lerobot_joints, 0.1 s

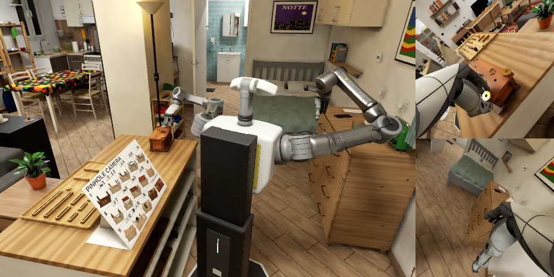R joints 76 71 -31 111 -102 102 -129, 546 -238 327, 0 0 -100, 100 0 0, 104, tips 9 -10 133, 25 112 135, 7 113 135, -11 113 131. L joints 82 29 108 60 -122 -99 105, 420 696 119, 0 0 -100, 100 3 0, 27, tips 15 -29 134, 26 -73 136, 7 -73 135, -11 -43 71. Torso joints 696. Base. Camera -930 -368 808, 79 44 -42, 49 -87 0
{"right_j1.pos": 75.8, "right_j2.pos": 70.8, "right_j3.pos": -30.5, "right_j4.pos": 111.1, "right_j5.pos": -102.1, "right_j6.pos": 102.1, "right_j7.pos": -128.6, "right_grip.pos": 100, "right_thumb_x.pos": 8.8, "right_thumb_y.pos": -10.0, "right_thumb_z.pos": 133.1, "right_index_x.pos": 24.9, "right_index_y.pos": 112.2, "right_index_z.pos": 134.9, "right_middle_x.pos": 6.5, "right_middle_y.pos": 112.7, "right_middle_z.pos": 135.3, "right_ring_x.pos": -11.4, "right_ring_y.pos": 113.1, "right_ring_z.pos": 131.3, "left_j1.pos": 82.3, "left_j2.pos": 29.5, "left_j3.pos": 108.1, "left_j4.pos": 60.3, "left_j5.pos": -122.1, "left_j6.pos": -98.8, "left_j7.pos": 105.0, "left_grip.pos": 26, "left_thumb_x.pos": 15.0, "left_thumb_y.pos": -29.1, "left_thumb_z.pos": 134.2, "left_index_x.pos": 25.8, "left_index_y.pos": -72.9, "left_index_z.pos": 135.7, "left_middle_x.pos": 6.7, "left_middle_y.pos": -72.8, "left_middle_z.pos": 135.4, "left_ring_x.pos": -10.7, "left_ring_y.pos": -43.3, "left_ring_z.pos": 71.4, "t1.pos": 695.8, "forward.pos": 0.0, "left.pos": 0.0, "turn_left.pos": 0.0}

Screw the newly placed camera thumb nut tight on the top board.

{"right_j1.pos": 75.8, "right_j2.pos": 70.8, "right_j3.pos": -30.5, "right_j4.pos": 111.1, "right_j5.pos": -102.2, "right_j6.pos": 102.1, "right_j7.pos": -128.6, "right_grip.pos": 100, "right_thumb_x.pos": 8.8, "right_thumb_y.pos": -9.9, "right_thumb_z.pos": 133.1, "right_index_x.pos": 24.9, "right_index_y.pos": 112.2, "right_index_z.pos": 134.9, "right_middle_x.pos": 6.5, "right_middle_y.pos": 112.7, "right_middle_z.pos": 135.4, "right_ring_x.pos": -11.4, "right_ring_y.pos": 113.0, "right_ring_z.pos": 131.4, "left_j1.pos": 82.3, "left_j2.pos": 29.3, "left_j3.pos": 108.0, "left_j4.pos": 60.5, "left_j5.pos": -122.1, "left_j6.pos": -98.6, "left_j7.pos": 104.5, "left_grip.pos": 22, "left_thumb_x.pos": 16.0, "left_thumb_y.pos": -32.2, "left_thumb_z.pos": 134.2, "left_index_x.pos": 25.8, "left_index_y.pos": -68.9, "left_index_z.pos": 135.6, "left_middle_x.pos": 6.7, "left_middle_y.pos": -68.8, "left_middle_z.pos": 135.4, "left_ring_x.pos": -10.7, "left_ring_y.pos": -43.3, "left_ring_z.pos": 70.8, "t1.pos": 695.8, "forward.pos": 0.1, "left.pos": 0.1, "turn_left.pos": 0.0}
